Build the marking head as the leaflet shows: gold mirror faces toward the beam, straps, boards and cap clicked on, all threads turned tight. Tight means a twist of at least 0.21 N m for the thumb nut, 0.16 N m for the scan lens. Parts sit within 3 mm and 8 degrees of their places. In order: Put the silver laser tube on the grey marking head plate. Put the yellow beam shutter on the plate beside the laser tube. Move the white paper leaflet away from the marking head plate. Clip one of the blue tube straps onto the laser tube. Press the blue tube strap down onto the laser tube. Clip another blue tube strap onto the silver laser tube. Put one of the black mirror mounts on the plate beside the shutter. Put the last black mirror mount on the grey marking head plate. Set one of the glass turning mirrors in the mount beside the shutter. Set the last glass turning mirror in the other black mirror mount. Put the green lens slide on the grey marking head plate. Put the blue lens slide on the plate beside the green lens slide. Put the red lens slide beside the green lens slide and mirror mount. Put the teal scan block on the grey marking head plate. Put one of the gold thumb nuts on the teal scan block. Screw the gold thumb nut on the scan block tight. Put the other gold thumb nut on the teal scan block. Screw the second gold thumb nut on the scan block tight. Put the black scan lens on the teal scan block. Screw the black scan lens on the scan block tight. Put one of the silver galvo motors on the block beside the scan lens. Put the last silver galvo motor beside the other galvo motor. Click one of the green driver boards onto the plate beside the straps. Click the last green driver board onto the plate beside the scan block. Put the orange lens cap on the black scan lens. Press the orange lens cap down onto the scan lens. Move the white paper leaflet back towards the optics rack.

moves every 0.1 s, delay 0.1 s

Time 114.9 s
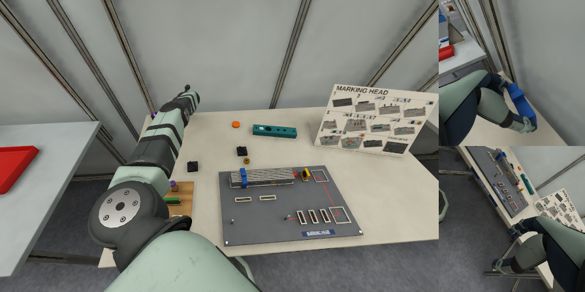C552 R637617205500600500474500597051t512508604i520571605m505571605r492534556e602526193 L437644435503582557600500494050t513504604i513420606m505463553r492465548e466580342 E540552

B501482508
B502471513
B503460518
B503451523
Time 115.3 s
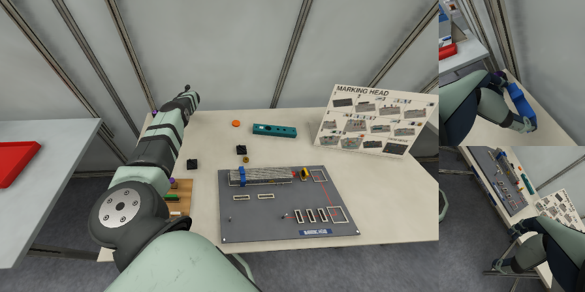C552 R637616205501600500474500597051t512508604i520571605m505571605r492534556e604526192 L438645435503582557600500494051t513504604i513420606m505462553r492464547e467580341 E540552

B503445526
B504440528
B504437529
B505435530
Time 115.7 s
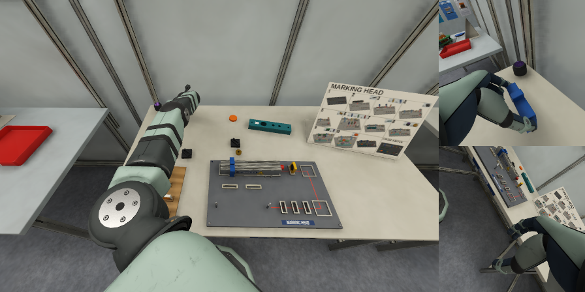C552 R637617205500600500474500597051t512508604i520571605m505571605r492534556e602527193 L437644435503582557600500494051t513504604i513420606m505462553r492464547e466580343 E540552

B505436530
B504439528
B503444526
B503450523
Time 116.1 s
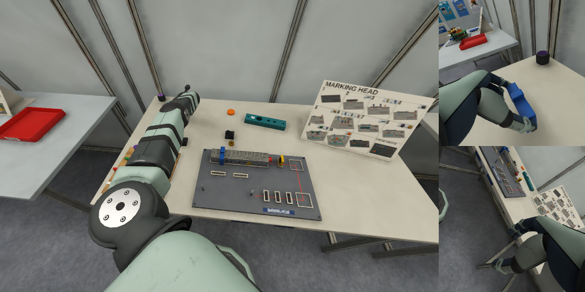C552 R637617205500600500474500597051t512508604i520571605m505571605r492534556e601526194 L437644435503582557600500494051t513504604i513420606m505462553r492464547e465580343 E540552

B503458520
B502468515
B501478510
Lt500482501 B501489505
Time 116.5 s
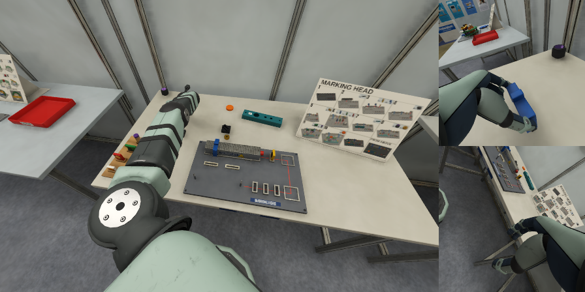C551 R636617206500600500474500597051t512508604i520571605m505571605r492534556e601526194 L437643435503582557600500494051t513504604i513420606m505462553r492464547e464580343 E540552

hold
hold
hold
hold
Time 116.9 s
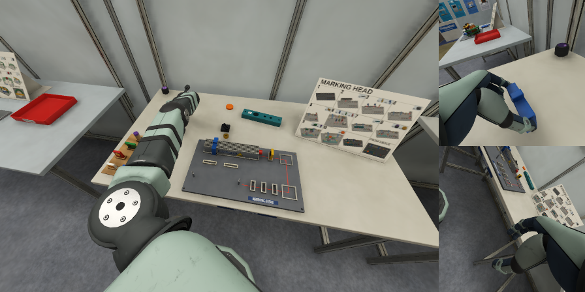C552 R637617205500600500474500597051t512508604i520571605m505571605r492534556e602526194 L437644435503582557600500494050t513504604i513420606m505462553r492464547e465580342 E540552

hold
hold
hold
hold
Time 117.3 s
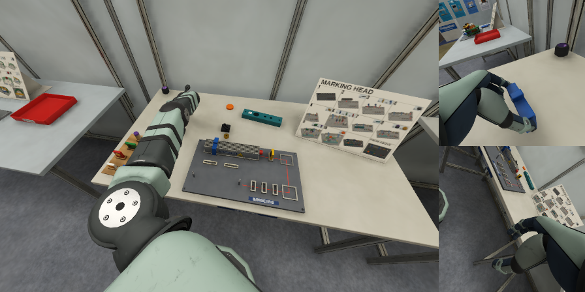C552 R637617205500600500474500597051t512508604i520571605m505571605r492534556e602526193 L437644435503582557600500494050t513504604i513420606m505462553r492464547e465580343 E540552

L500488498500501500500
L503477495500502500500
L511470488500506500500
L520470481500510500500
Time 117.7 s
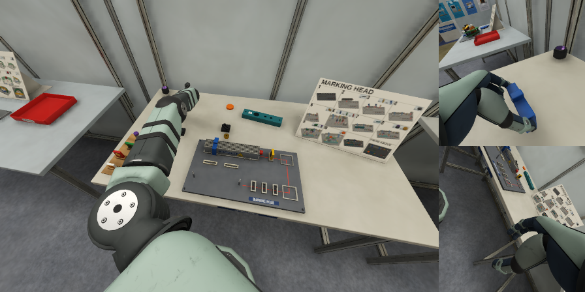C552 R637617205500600500474500597051t512508604i520571605m505571605r492534556e602526193 L438639434504582557600500493050t513504604i513420606m505462553r492464547e464573342 E540552

L528473476500515500500
L537484471500520500500e472461488
L544493466499523500500
L548498463499525500500
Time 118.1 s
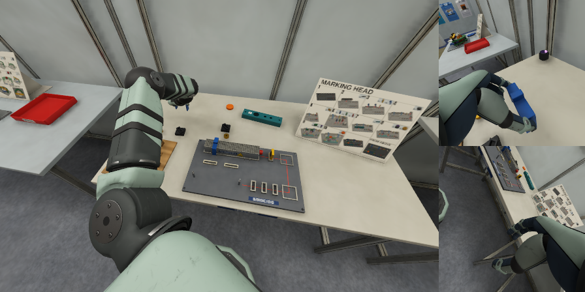C552 R637617205500600500474500597051t512508604i520571605m505571605r492534556e602526193 L450629425516582555596501472050t513504604i513420606m505462553r492464547e452552339 E540552

L549499462499526500500
L550498463499525499500
L550497463500525499500
L549497464500526500500
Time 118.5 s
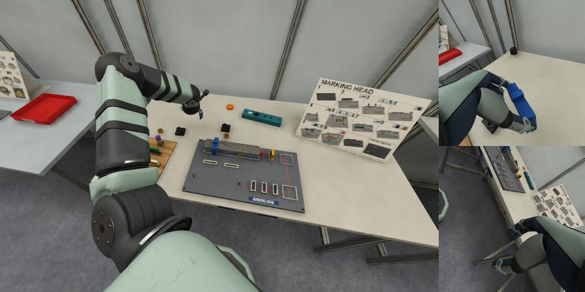C552 R637617205500600500474500597051t512508604i520571605m505571605r492534556e602526193 L472628410534582545579500439050t513504604i513420607m505462553r492464547e445543334 E540552

L547498464499526500500
L546498463499526500500t502481501i500508501
L545499461500526500500
L546501462500525500500e500500500
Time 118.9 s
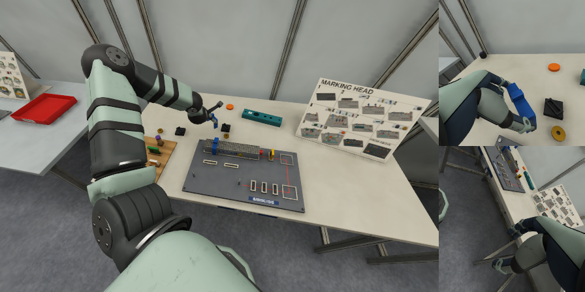C552 R637617205500600500474500597051t512508604i520571605m505571605r492534556e602526193 L493627394548583529551500414050t513503604i513420606m505462553r492464547e443538332 E540552

L546502464499525499500e505503503
L543502469499523499500e509502504
L540500473500521500500e512501504
L537499476500519500500t500481501
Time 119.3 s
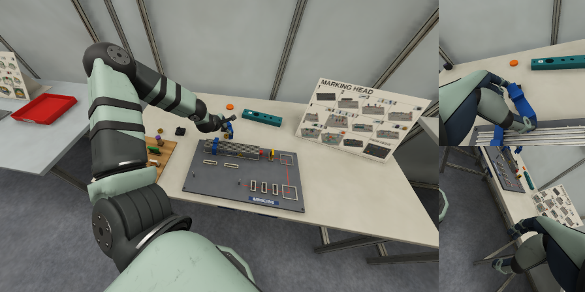C552 R637617205500600500474500597051t512508604i520571605m505571605r492534556e602526194 L513628379555583510518500402050t514503604i513419606m505462553r492464547e445538332 E540552

L535500476500518500500
L533505476500518500500
L528512479500516500500
L517520487499510499500
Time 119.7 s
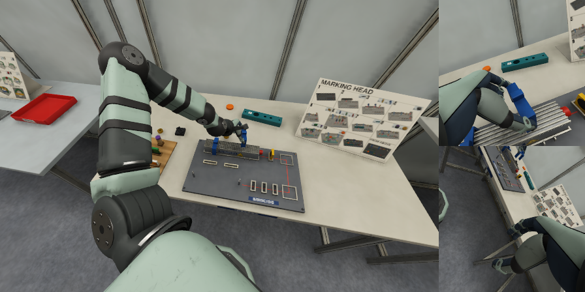C552 R637617205500600500474500597051t512508604i520571605m505571605r492534556e602526194 L528629368555583495491501400050t513503604i513419606m505462553r492464547e452539334 E540552

L507525494
L500524498500501500500
L498517499
L498508499
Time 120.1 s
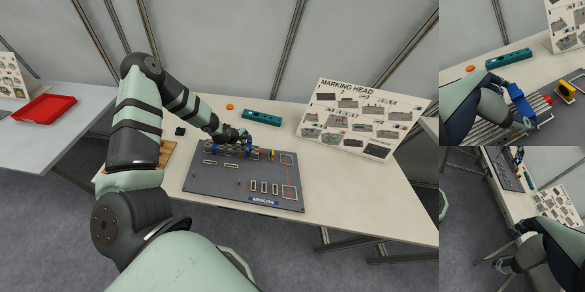C552 R637617205500600500474500597051t512508604i520571605m505571605r492534556e602526193 L533639364555583490481500402050t513503604i513419606m505462553r492464547e457545337 E540552

L498502500
hold
hold
hold
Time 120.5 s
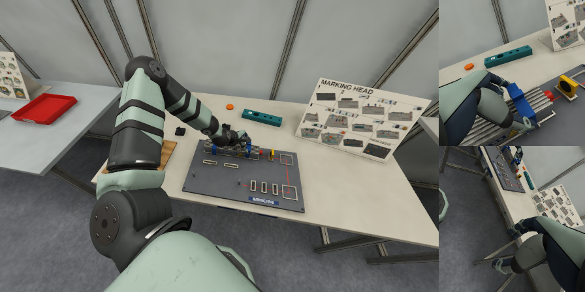C552 R637617205500600500474500597051t512508604i520571605m505571605r492534556e602526193 L533641364555583490481500402050t513503604i513419606m505462553r492464547e458547338 E540552

hold
L499500501
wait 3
L500500498500501499500
L501501497501501499500
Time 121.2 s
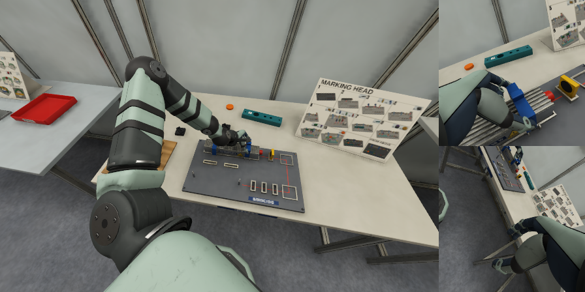C552 R637617205500600500474500597051t512508604i520571605m505571605r492534556e602526193 L533641365555583490481500402050t513503604i513419606m505462553r492464547e458547338 E540552

L501501498
L500500499500500499500
L500504499
L499509499
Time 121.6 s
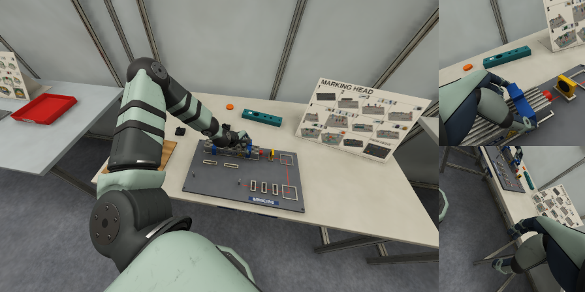C552 R637617205500600500474500597051t512508604i520571605m505571605r492534556e602526193 L534642364556582490481501402050t513503604i513419606m505462553r492464547e458548339 E540552

L500512499
L500512499
L500507499
L498503499
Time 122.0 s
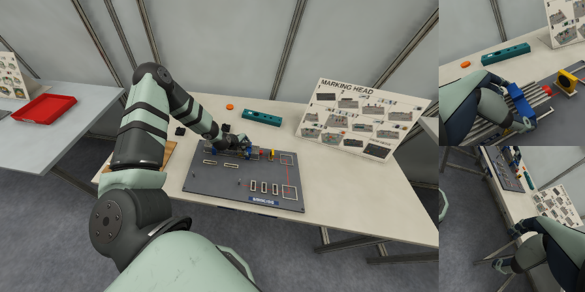C552 R637617205500600500474500597051t512508604i520571605m505571605r492534556e602526193 L534646364556582490481501402050t513503604i513419606m505462553r492464547e460551340 E540552

hold
hold
L499498499
L499493499
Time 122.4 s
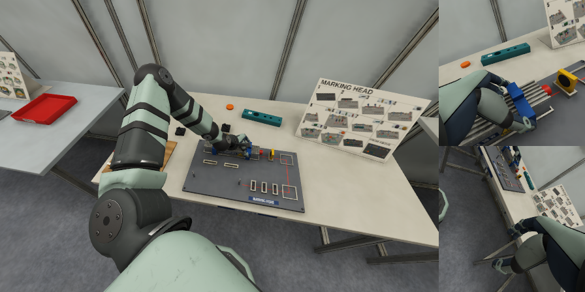C551 R637617206500600500474500597051t512508604i520571605m505571605r492534556e602527194 L534646364556582490481501402050t513503604i513419606m505462553r492464547e461552340 E540552

L500490499
L500488499
L499492499
hold
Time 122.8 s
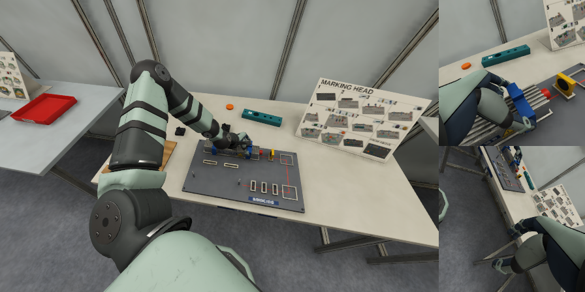C552 R637617205500600500474500597051t512508604i520571605m505571605r492534556e602526193 L535643363556582490481501402050t513503604i513419606m505462553r492464547e459549339 E540552

hold
hold
L498500501
L497500502
